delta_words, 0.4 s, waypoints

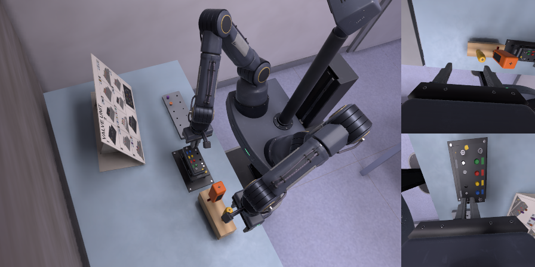R 126 1221 643, -2 100 -3, -92 -3 -40, 8. L 265 1064 299, 0 100 1, -42 -1 91, 76. Base. Camera 1349, 11 86 49, 99 -12 0

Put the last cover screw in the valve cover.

R down 3 close 8 L right 0 B500500500
